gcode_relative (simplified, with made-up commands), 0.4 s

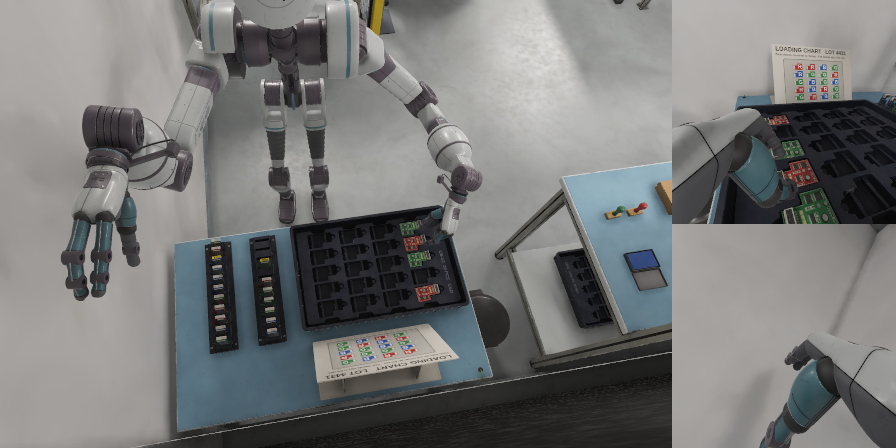R 930 -233 904, 81 0 -59, 59 -1 81, 119, tips 21 -14 152, 30 130 154, 6 130 154. L 563 489 84, 10 -57 -82, -99 -13 -3, 24, tips 22 -28 153, 23 -91 155, 9 -55 82. Base. Camera 1155 101 1582, -40 3 -92, 5 100 2

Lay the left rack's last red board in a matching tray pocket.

T2 G91 G1 X14.4 Y-72.5 Z33.8 A9.1 B-5.3 C-3.3 S25.1
T2 M100 (index) -0.1 1.5 0.0
T2 M100 (middle) 0.0 1.7 6.5
